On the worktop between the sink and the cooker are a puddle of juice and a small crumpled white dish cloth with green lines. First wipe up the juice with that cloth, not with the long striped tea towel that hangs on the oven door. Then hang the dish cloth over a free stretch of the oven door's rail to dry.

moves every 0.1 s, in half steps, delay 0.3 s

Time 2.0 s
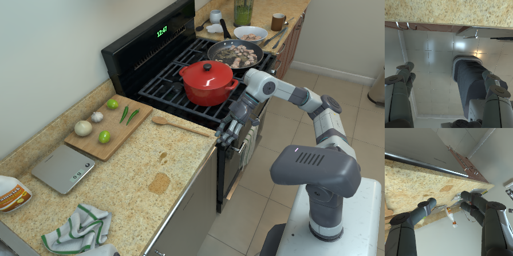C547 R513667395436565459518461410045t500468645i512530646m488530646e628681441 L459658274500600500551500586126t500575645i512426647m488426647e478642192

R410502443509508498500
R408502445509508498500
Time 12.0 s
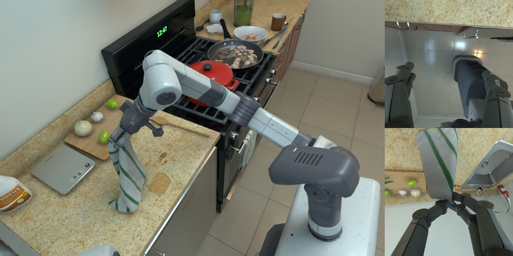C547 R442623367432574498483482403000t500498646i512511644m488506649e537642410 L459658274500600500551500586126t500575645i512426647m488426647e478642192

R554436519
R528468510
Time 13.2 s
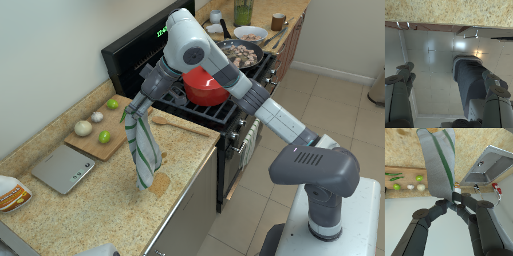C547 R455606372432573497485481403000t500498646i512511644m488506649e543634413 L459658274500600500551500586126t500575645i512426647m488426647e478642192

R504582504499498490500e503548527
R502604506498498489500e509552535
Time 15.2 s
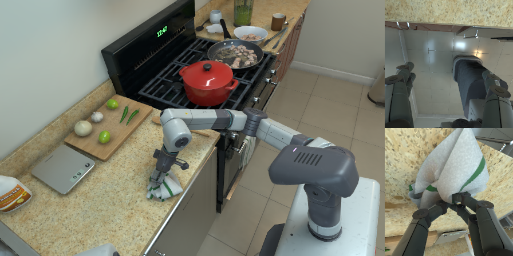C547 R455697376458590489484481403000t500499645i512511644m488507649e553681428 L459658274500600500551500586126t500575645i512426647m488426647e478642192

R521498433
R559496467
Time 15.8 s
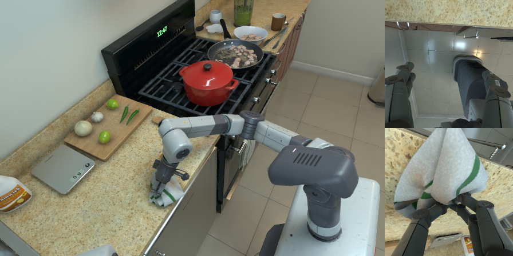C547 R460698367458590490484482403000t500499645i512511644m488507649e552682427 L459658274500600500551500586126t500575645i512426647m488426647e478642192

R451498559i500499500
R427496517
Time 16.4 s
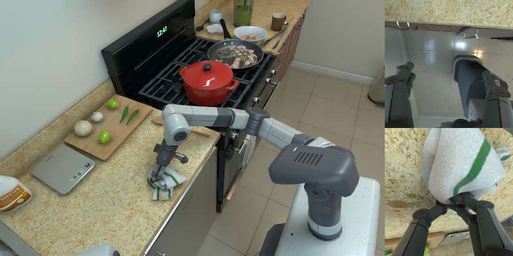C547 R450698381459590489485481403000t500499645i512511644m488507649e551681427 L459658274500600500551500586126t500575645i512426647m488426647e478642192

R533496420
R564496449
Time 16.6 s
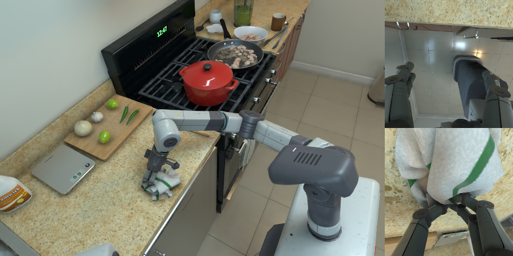C547 R446698375459591489485481403000t500499645i512511644m488507649e548680425 L458658274500600500551500586126t500575645i512426647m488426647e478642192

R583496482i500498499
R585498524t500513493i500497499m500483492
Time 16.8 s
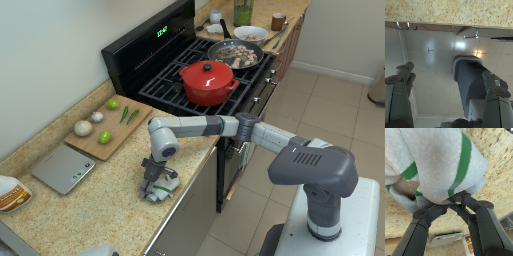C547 R447698365459590489484482403000t500499646i512511645m488507649e544680421 L458658274500600500551500586126t500575645i512426647m488426647e478642192

R575498554t500512494i500498499m500484493
R550498578t500514492i500496498m500482491
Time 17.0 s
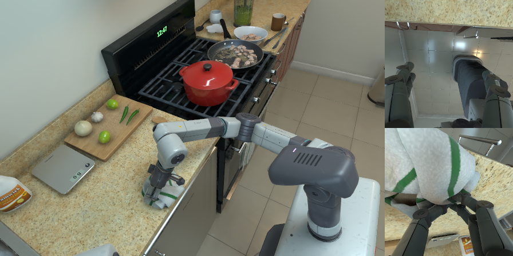C547 R454698361458590490484482403000t500499646i512511645m488507649e545681421 L459658274500600500551500586126t500575645i512426647m488426647e478642192

R524498591t500512494i500498499m500484493
R489498587
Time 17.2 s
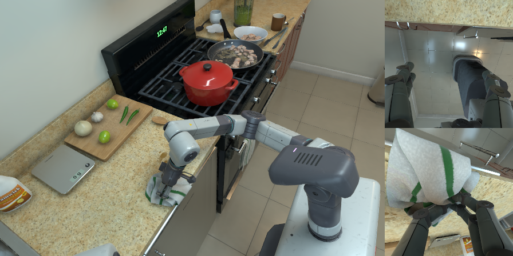C547 R463698364458590490484481403000t500499646i512511645m488507649e550682426 L459658274500600500551500586126t500575645i512426647m488426647e478642193

R459498574
R431498542
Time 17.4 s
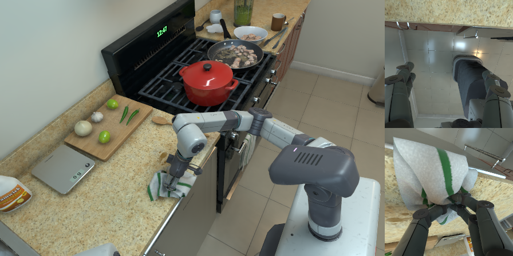C547 R467698373458590489485481403000t500499645i512511644m488507649e558683431 L459658274500600500551500586126t500575645i512426647m488426647e478642192

R416498508
R420496467t500513493i500497499m500483492
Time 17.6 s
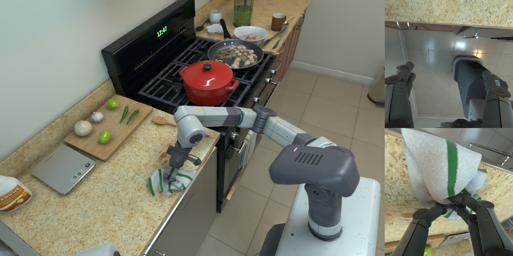C547 R465698382458590489485481403000t500499646i512511644m488507649e562683434 L459658274500600500551500586126t500575645i512426647m488426647e478642192

R434496438t500515491i500495498m500481491
R461496417t500518489i500493497m500479489
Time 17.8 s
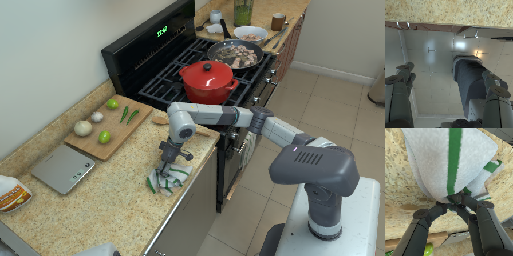C547 R454698385459590489485481403000t500499646i512511644m488507649e556682430 L459658274500600500551500586126t500575645i512426647m488426647e478642192

R490496410t500512493i500498499m500483492
R525498417t500511494m500484493
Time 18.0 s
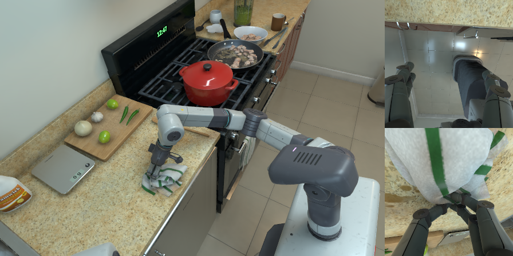C547 R447698381459590489485481403000t500499646i512511644m488507649e552681427 L458658274500600500551500586126t500575645i512426647m488426647e478642192

R555498435
R578498471
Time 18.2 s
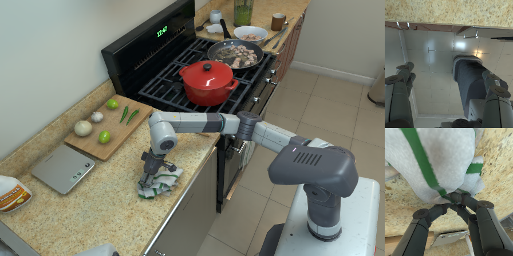C547 R444698372459590489484481403000t500499645i512511644m488507649e545680422 L458658274500600500551500586126t500575645i512426647m488426647e478642192

R588498505
R581498540t500513493i500497499m500483492
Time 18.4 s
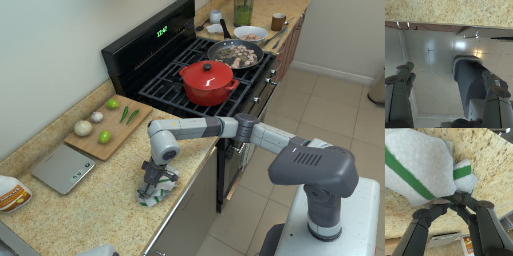C547 R447698363458590490484482403000t500499645i512511644m488507649e543680420 L459658274500600500551500586126t500575645i512426647m488426647e478642192

R567496566t500512494i500498500m500484493
R546498582t500514492i500496499m500482492
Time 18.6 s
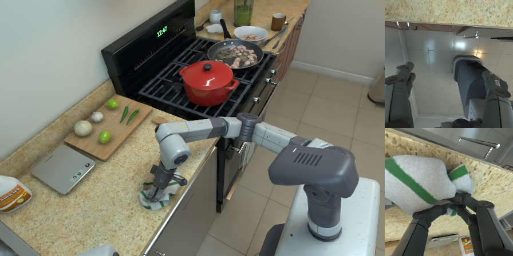C547 R458698361458590490484482403000t500499645i512511644m488507649e548682424 L459658274500600500551500586126t500575645i512426647m488426647e478642193

R528498590t500512494i500498500m500484493
R517498589i500498499
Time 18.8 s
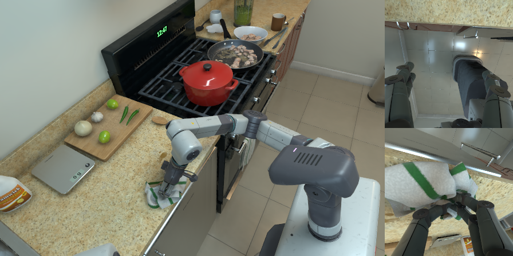C547 R466698368458590489484481403000t500499645i512511644m488507649e556683430 L459658274500600500551500586126t500575645i512426647m488426647e478642192

R513496587
R513498582
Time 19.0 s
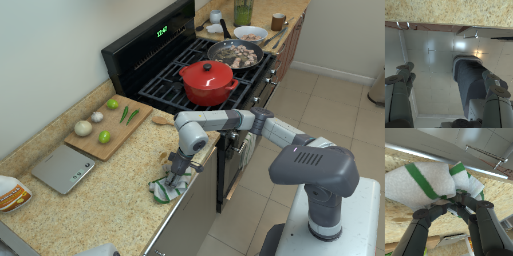C547 R469698377458590489485481403000t500499645i512511644m488507649e563684434 L459658274500600500551500586126t500575645i512426647m488426647e478642192

R512498577
R507498547
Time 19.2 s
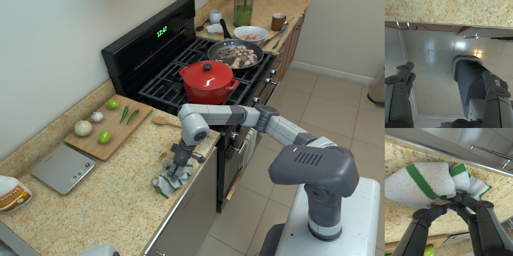C547 R470698385458590489485481403000t500499645i512511644m488507649e566684435 L459658274500600500551500586126t500575645i512426647m488426647e478642192

R503498516
hold
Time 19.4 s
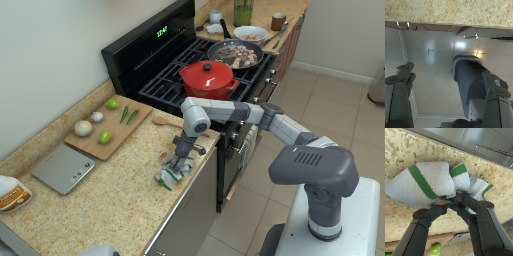C547 R471698393458590489485481403000t500499645i512511644m488507649e571684438 L459658274500600500551500586126t500575645i512426647m488426647e478642192

hold
R507454499498500513500
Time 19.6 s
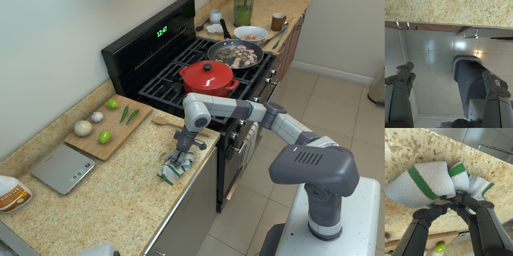C547 R471698397458590489485481403000t500499645i512511644m488507649e574684439 L459658274500600500551500586126t500575645i512426647m488426647e478642192

R511408501493500525500
R513386499491500532500
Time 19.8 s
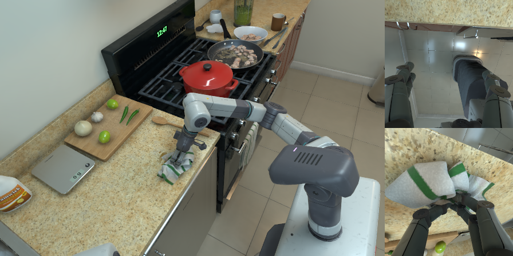C547 R471698397458590489485481403000t500499645i512511644m488507649e574684439 L459658274500600500551500586126t500575645i512426647m488426647e478642192

R513390499492500531500
R514392498491500529500
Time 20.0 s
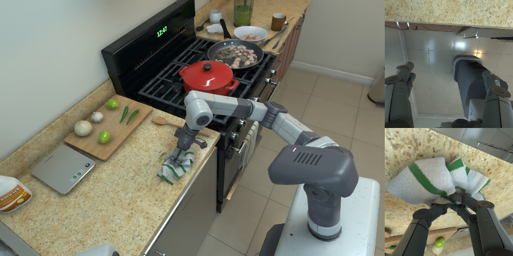C547 R472692397453587488486479403000t500499645i512511644m488507649e575683439 L458658274500600500551500586126t500575645i512426647m488426647e478642192

R516394500491500529500
R523396499492500531500e525484510
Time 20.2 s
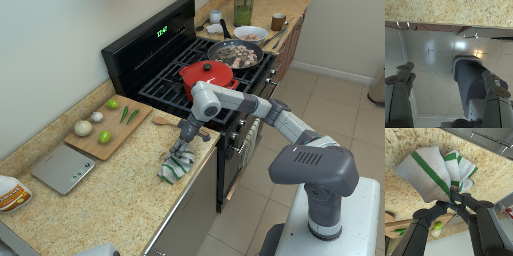C547 R473680397443581485488474404000t500499646i512511644m488507649e578681441 L459658274500600500551500586126t500575645i512426647m488426647e478642192

R530396500491500532500
R537402499491500529500
